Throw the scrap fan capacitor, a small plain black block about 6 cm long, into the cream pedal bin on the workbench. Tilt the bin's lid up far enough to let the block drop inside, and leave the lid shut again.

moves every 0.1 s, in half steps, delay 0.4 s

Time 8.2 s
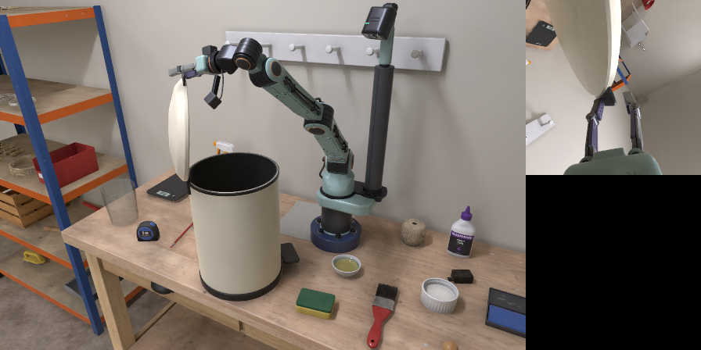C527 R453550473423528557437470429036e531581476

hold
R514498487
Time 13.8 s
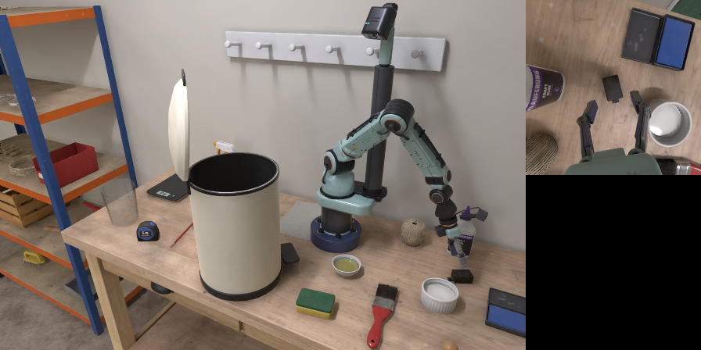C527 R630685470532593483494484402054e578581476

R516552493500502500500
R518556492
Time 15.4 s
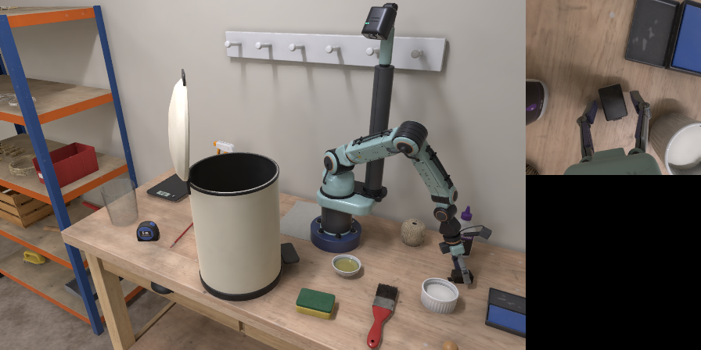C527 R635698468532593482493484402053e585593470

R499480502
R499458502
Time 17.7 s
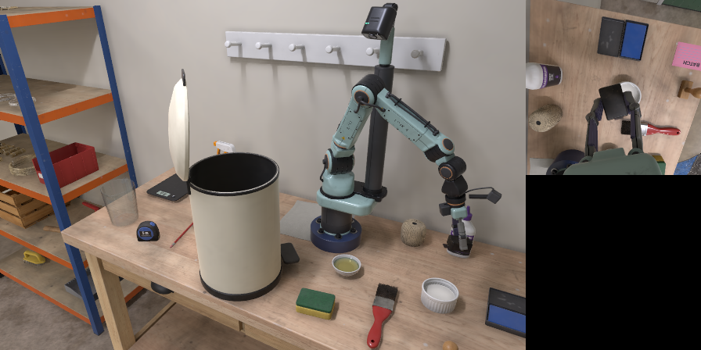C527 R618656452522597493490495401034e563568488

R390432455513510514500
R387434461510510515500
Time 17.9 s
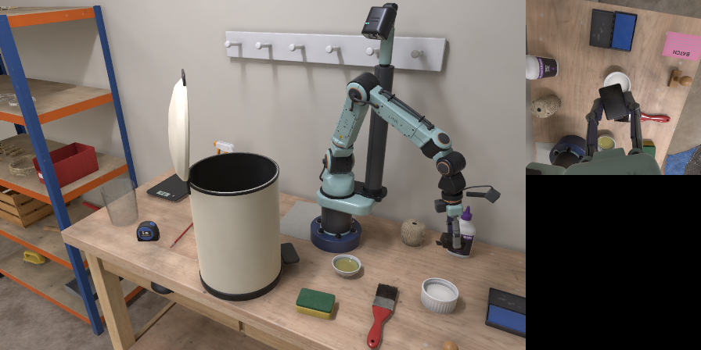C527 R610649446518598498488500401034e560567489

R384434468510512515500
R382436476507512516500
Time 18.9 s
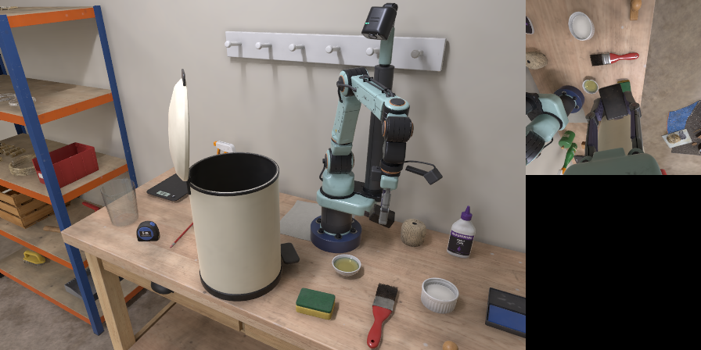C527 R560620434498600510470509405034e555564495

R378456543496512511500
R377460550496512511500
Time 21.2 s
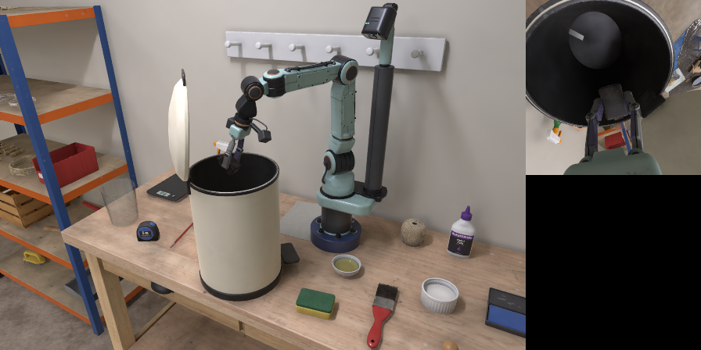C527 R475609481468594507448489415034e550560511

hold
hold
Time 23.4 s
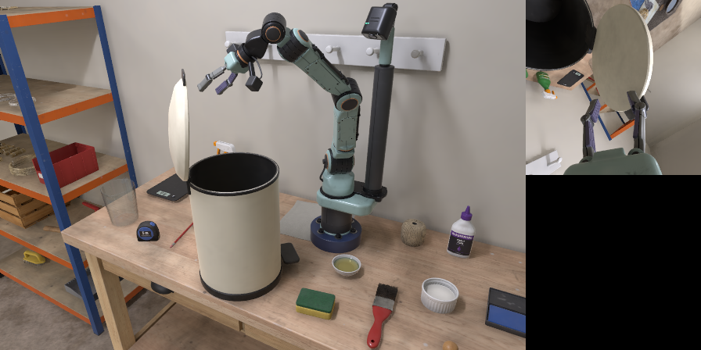C527 R469557472427561531440465428046e548570484

R471482498517512519500
R464490507512510516500
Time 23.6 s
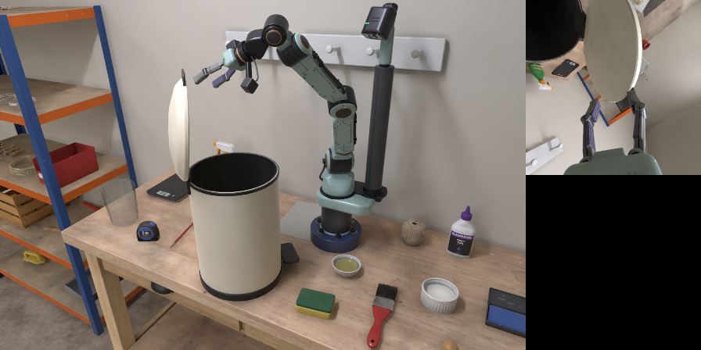C527 R467553470424552539439465429046e544573480

R458498517509506512500
R459506520
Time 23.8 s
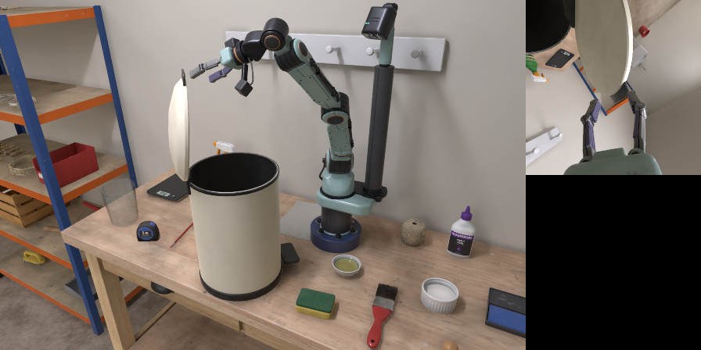C527 R466550468422543546439465429046e540576478

R465510521
R473510519
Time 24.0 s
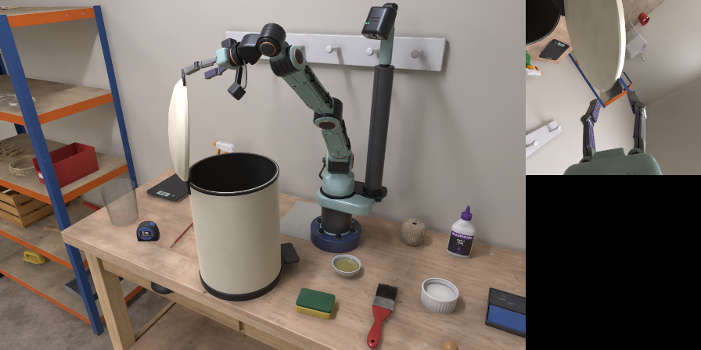C527 R463548468422534552438465430046e534579476

R480508514
R489504507
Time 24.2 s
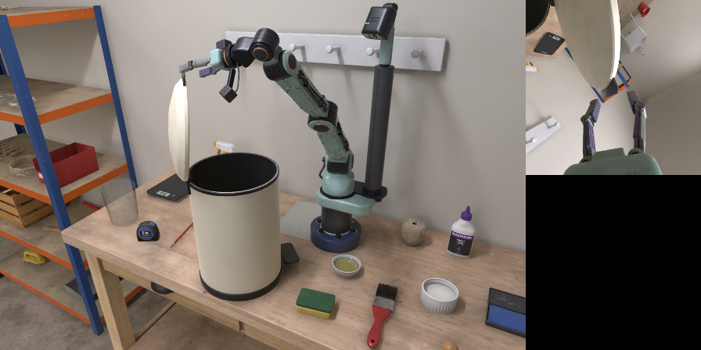C527 R460548469422531554438465430046e533580476

hold
hold
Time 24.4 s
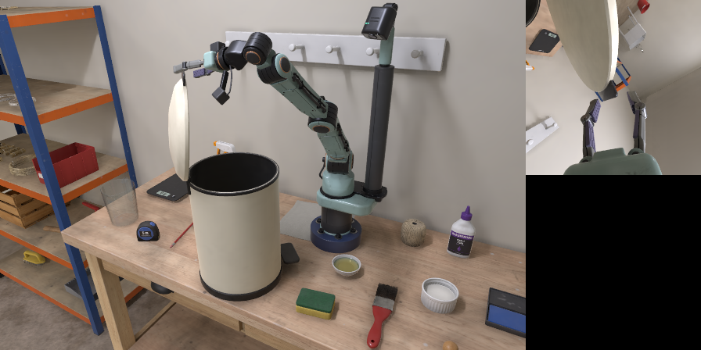C527 R456549471422530555438465430046e533580476

hold
R506500501499502502488
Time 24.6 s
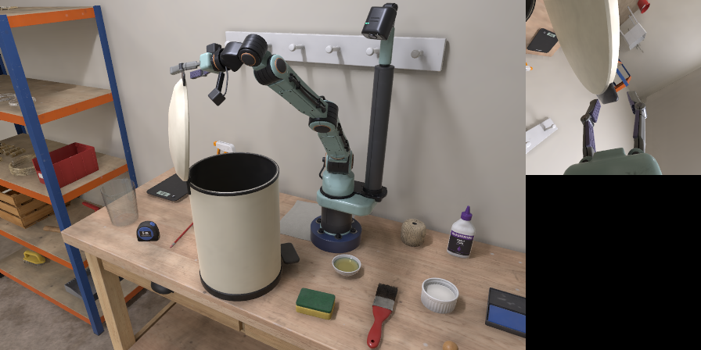C527 R454549473422529555438465430046e534580476

R516502504500504504500
R528506507500508509500
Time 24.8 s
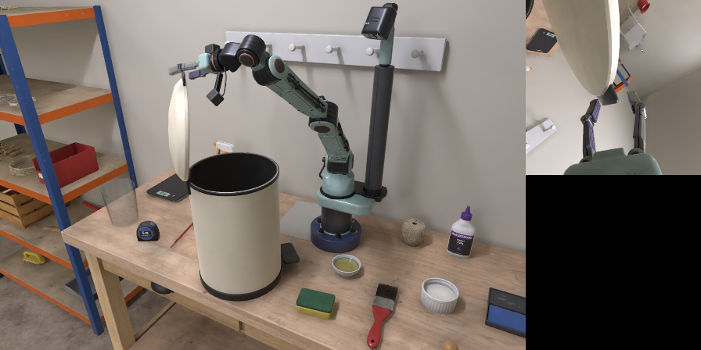C527 R454550473422529555438465430046e534580476

R542508510499510513500
R557512514496514519500
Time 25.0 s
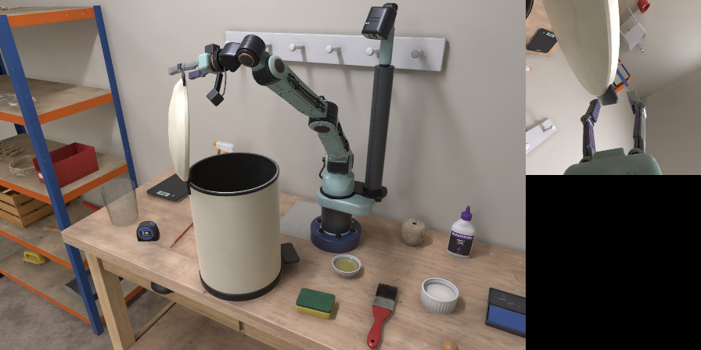C527 R454550473421529554438465430046e534580476

R569518516496518523500
R580528521493522528500
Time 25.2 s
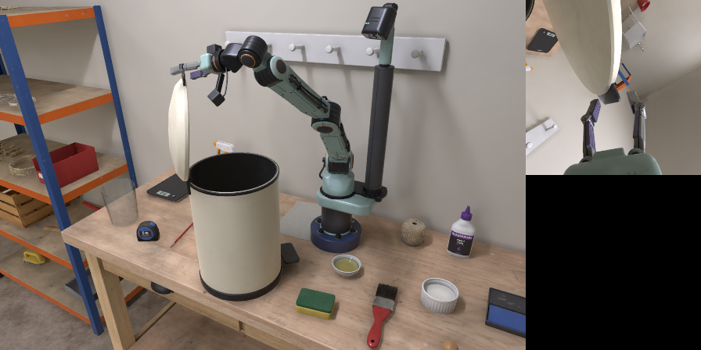C527 R455550473422528555438464431040e535580475

R588536523492524530500
R592544525488526532500
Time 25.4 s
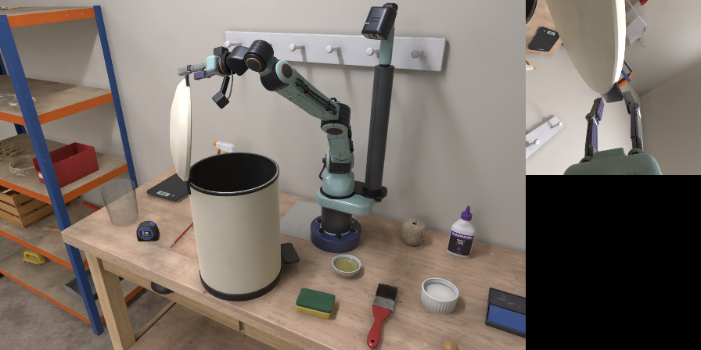C527 R459551474422525558437461433034e540580473

R591550522488528532500
R588556523486530533500
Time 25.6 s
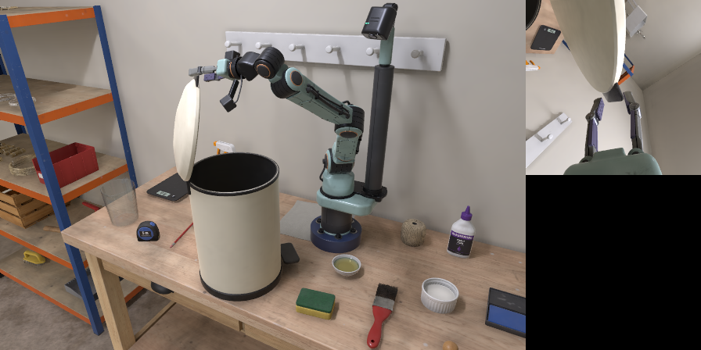C527 R465552476424520562437455437034e548582470

R583560520484528532500e564558477
R577566519481528533500e555558481
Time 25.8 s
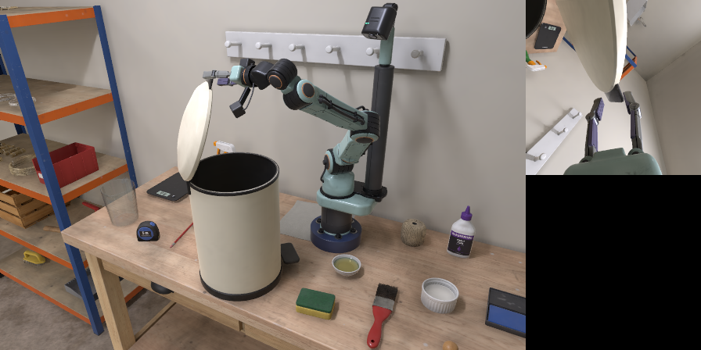C527 R473555478427515566437447443034e557584468

R571572517481528533500
R564576516479528532500
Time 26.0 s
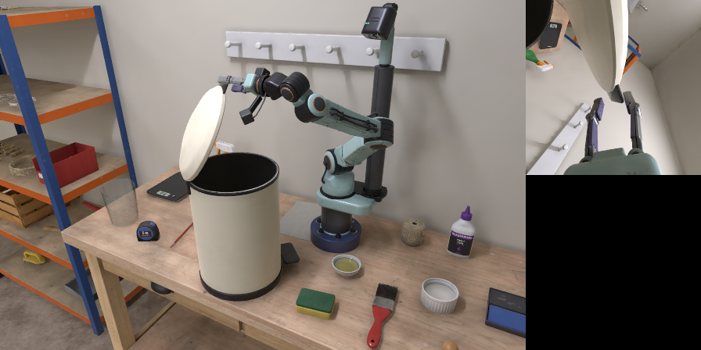C527 R481560480431511572439439450034e565588466

R561580514478526531500
R555582513476524530500
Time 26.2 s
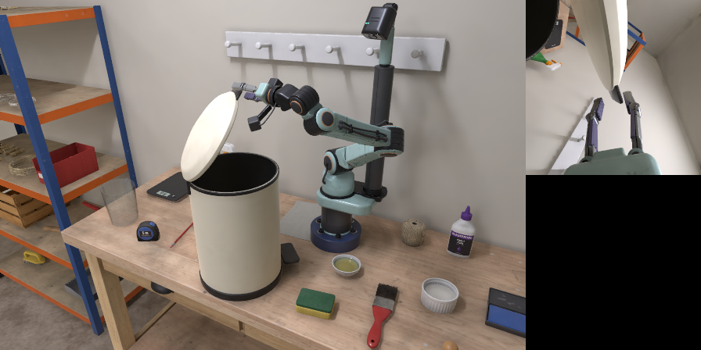C527 R488565481436508577441431458034e571592464

R549586512474524529500
R541586509472522528500
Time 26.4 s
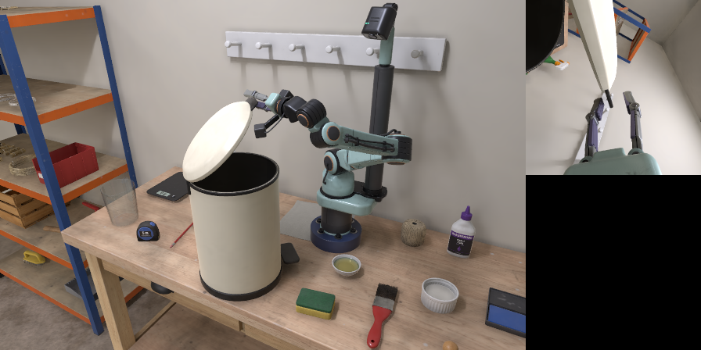C527 R494571483442506581446423467034e576597463

R535586506472522528500
R529584505472520528500
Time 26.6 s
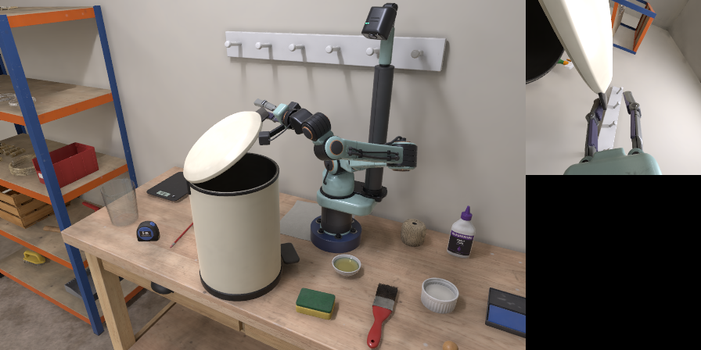C527 R500578484448506585451416476034e579601462

R525580505473518526500
R519572504474514525500
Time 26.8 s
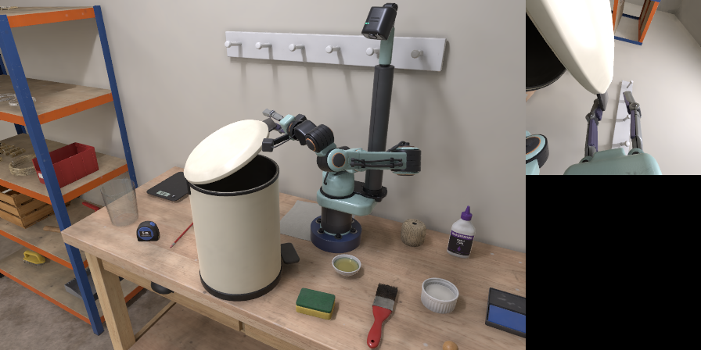C527 R504586485453508588457411486034e581604462

R514566503475512520500
R510558503478510518500
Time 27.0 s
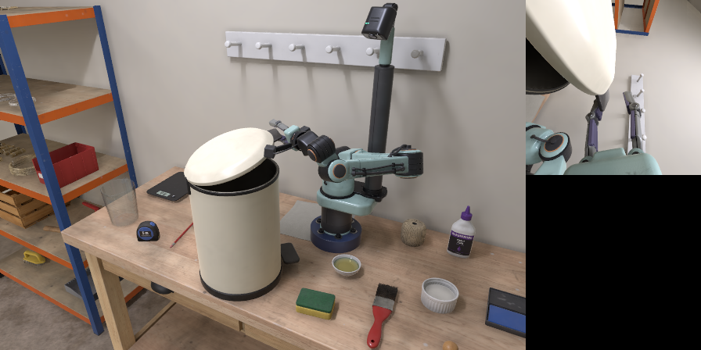C527 R507593486458512590465406496034e583606461

R506552501479510516500
R502542501483508513500
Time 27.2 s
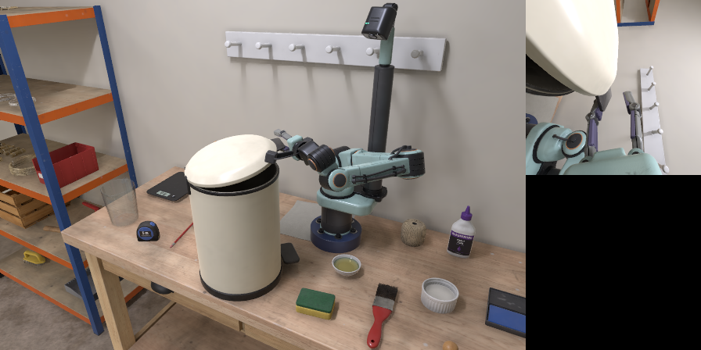C527 R509600486461516591473404505034e584607462

R502534501487506511500
R500526500489504507500e497480510
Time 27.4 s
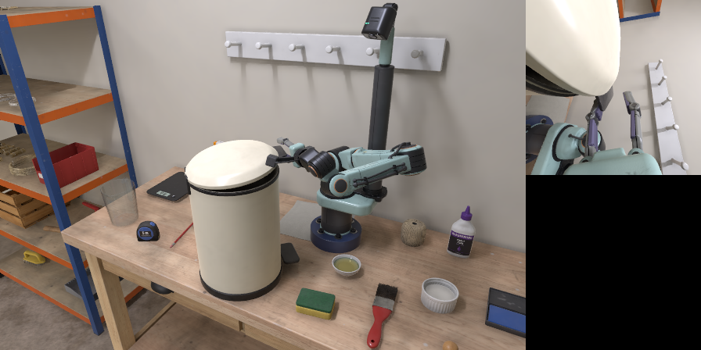C527 R510606487463520591479403513034e585605463

R500520500492502507500e500488507
R500512500
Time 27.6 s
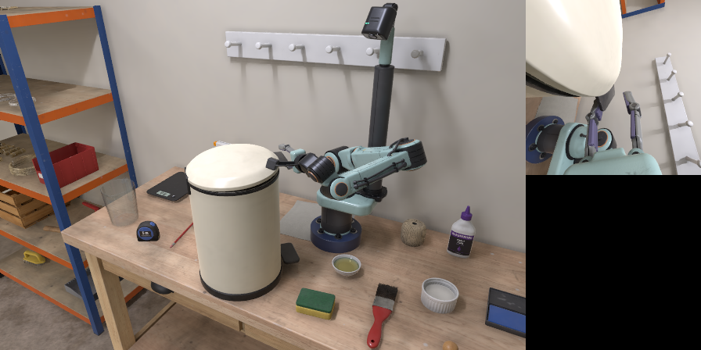C527 R511610487465523591484403519034e584602464

hold
hold
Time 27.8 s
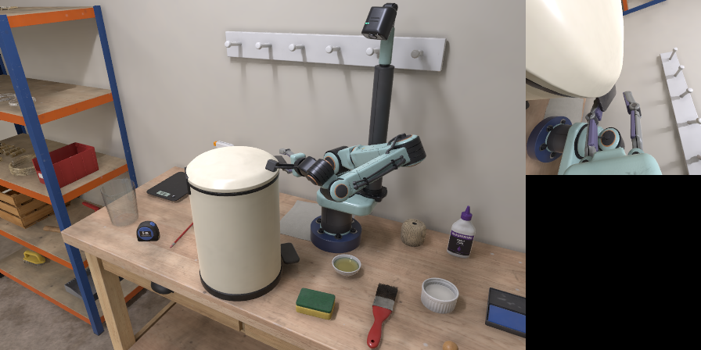C527 R511613487465525590488403522034e584599465

hold
R505494487500500500512
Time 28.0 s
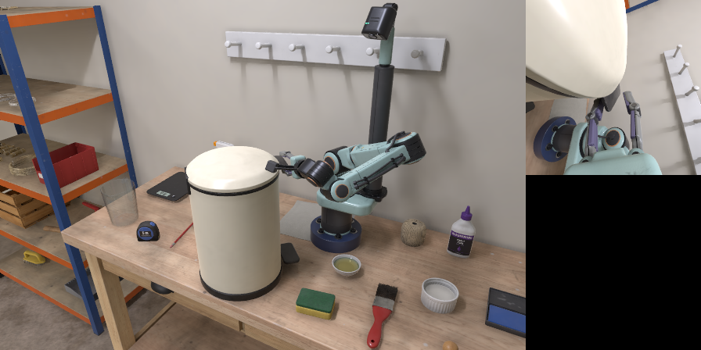C527 R511615487465527590490404525034e583598466

R510486474
R517470459501496505500
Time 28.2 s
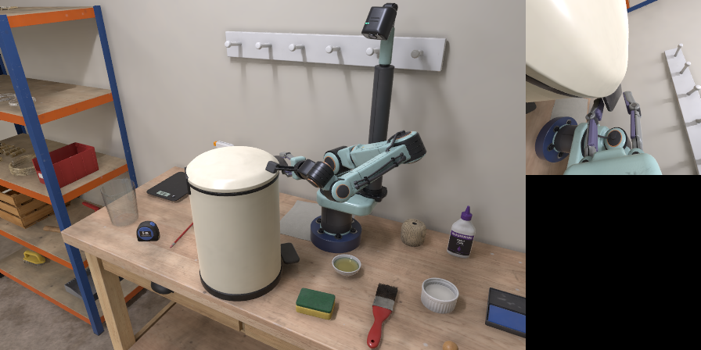C527 R511615487465527590490404525034e584598466

R519454451501492510540
R520432449504488516540
R516416452507484520539
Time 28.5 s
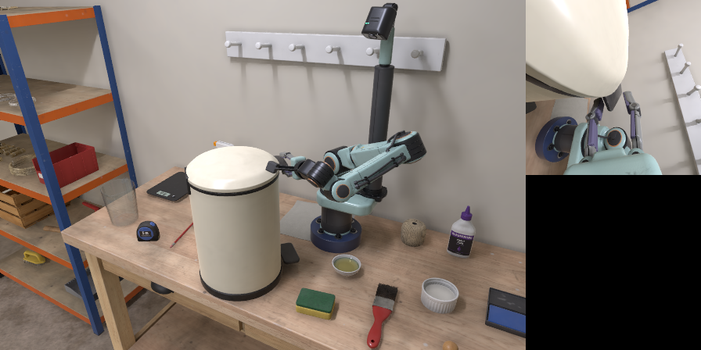C527 R511615486465527590490404525036e584601464

R512410463508482523500
R509414473508482523500
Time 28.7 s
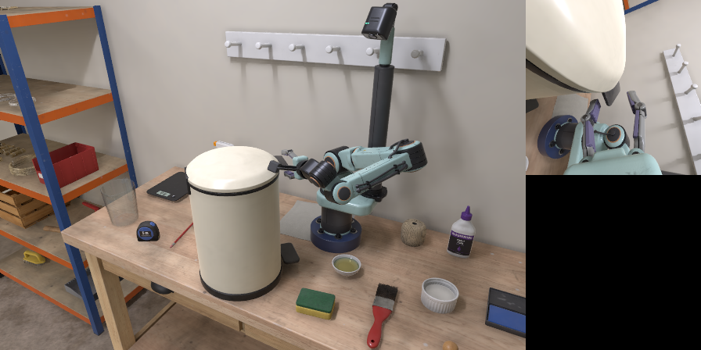C527 R512613483465527590491404525046e585605463

R505430482507484520500
R501446489505488515500
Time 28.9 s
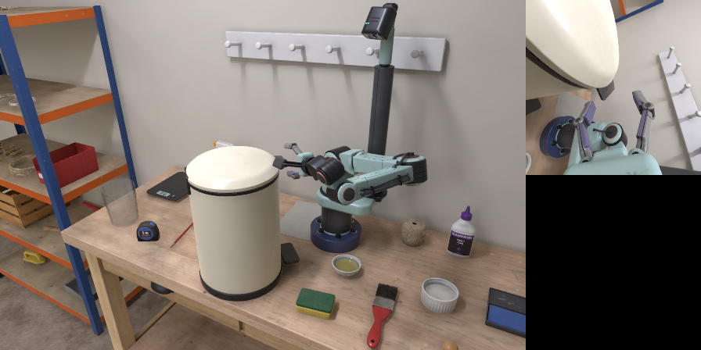C527 R514608479461525588494403525070e586613461

R500468496504494509500
hold
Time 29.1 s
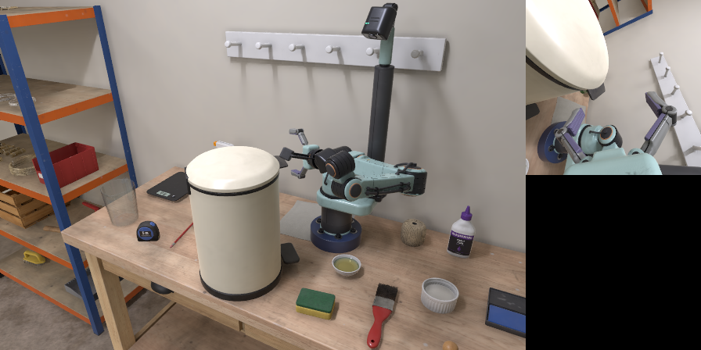C527 R515600475454520587499403522092e585617459

hold
hold
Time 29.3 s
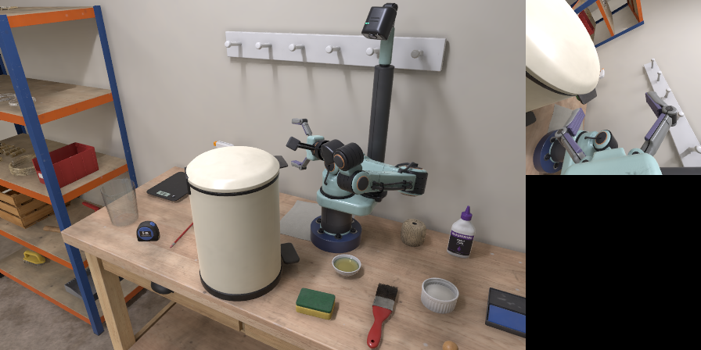C527 R516593473449515585504402520092e586617460

R500500500
hold
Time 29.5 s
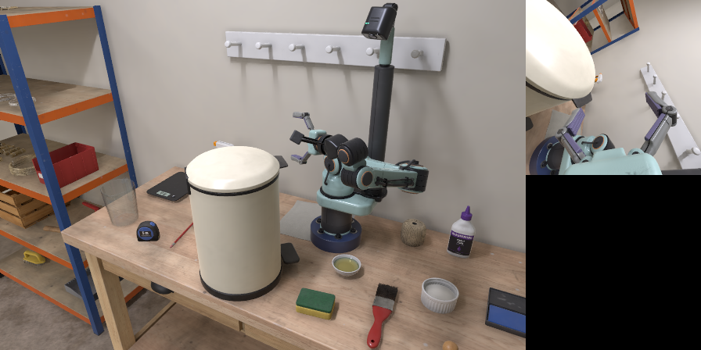C527 R516590473446513583507402519092e586615460

hold
hold
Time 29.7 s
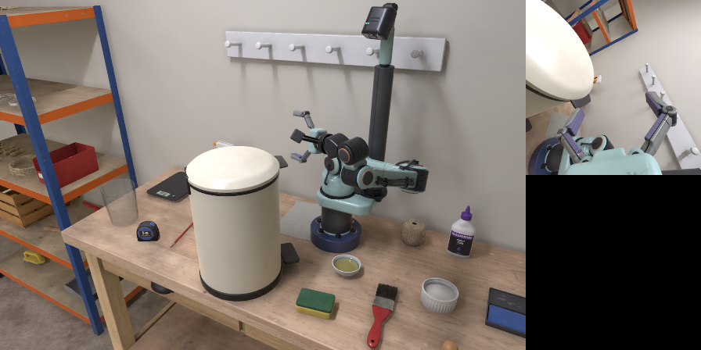C527 R516589472446512583508402519092e586616460

hold
hold
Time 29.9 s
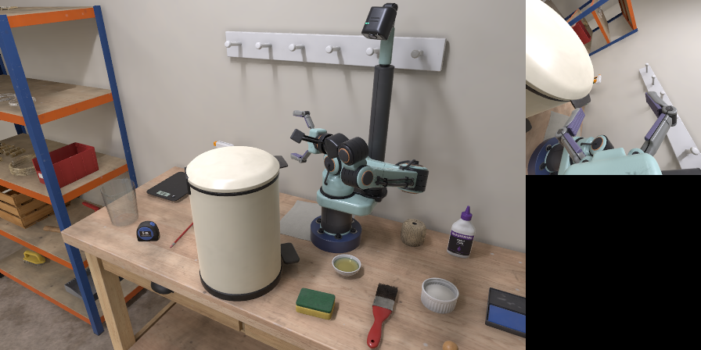C527 R516589472446512583508402519092e586616460

hold
hold
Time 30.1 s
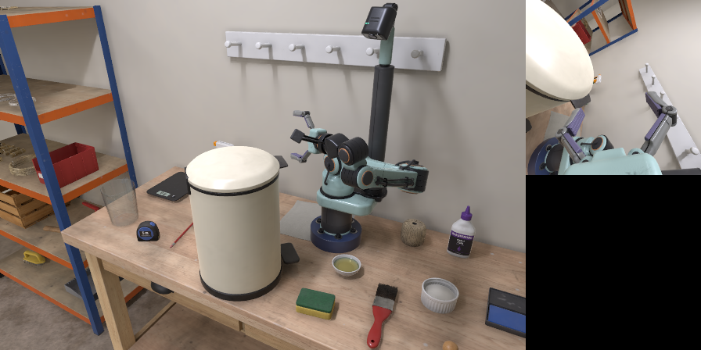C527 R516589472446512583508402519092e586616460

hold
hold
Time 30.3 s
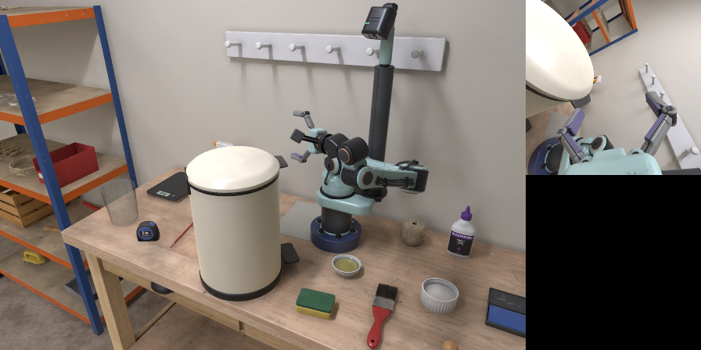C527 R516589472446512583508402519092e586616460

done
